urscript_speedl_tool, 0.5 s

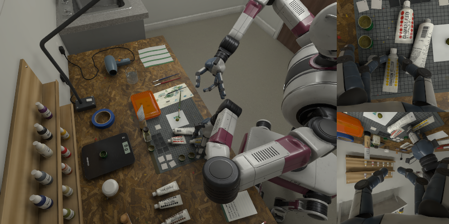R 145 644 617, -55 42 -73, 83 13 -55, 21, tips 0 -20 145, 23 102 130, 0 18 147, -23 102 130. L 119 822 438, -49 86 -11, -19 2 98, 20, tips 0 19 144, 23 -88 140, 0 -18 145, -23 -89 140. Camera 842, -1 80 59, 100 1 0

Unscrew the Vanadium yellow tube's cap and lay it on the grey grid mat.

speedl(in_tool([0.000, -0.001, -0.003, 0.02, 0.00, 0.69]), a=5) # right
rq_move(213) # right
set_thumb([0.000, 0.000, 0.000]) # right
set_index([0.000, 0.000, 0.000]) # right
set_middle([0.000, 0.000, 0.000]) # right
set_ring([0.000, 0.000, 0.000]) # right
speedl(in_tool([0.093, 0.043, -0.058, -0.10, 0.30, 0.29]), a=5) # left
rq_move(243) # left
set_thumb([0.000, 0.029, 0.017]) # left
set_index([0.000, 0.022, 0.012]) # left
set_middle([0.000, -0.038, 0.029]) # left
set_ring([0.000, 0.002, -0.001]) # left
